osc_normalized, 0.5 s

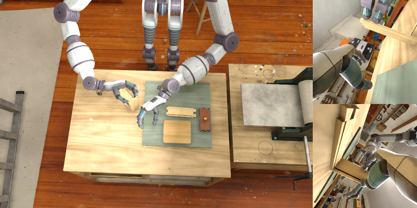R 620 -120 121, 68 73 1, -73 68 5, 38, tips 21 32 153, 30 87 155, 6 93 155. L 752 -7 93, 79 -4 -62, -38 75 -54, 75, tips 22 -10 153, 30 -106 155, 6 -106 154. Base. Camera 1197 116 1636, -34 -5 -94, -11 99 -2

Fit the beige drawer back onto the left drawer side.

[-0.003, 0.003, 0.004, 0.000, 0.000, 0.000, 0.61, 0.000, 0.000, 0.000, 0.000, 0.000, 0.000, 0.000, 0.000, 0.000, 0.000, 0.000, 0.000, 0.000, 0.000, 0.000, -0.26, 0.000, 0.000, 0.000, 0.000, 0.000, 0.000, 0.000, 0.000, 0.000, 0.000, 0.000, 0.000]
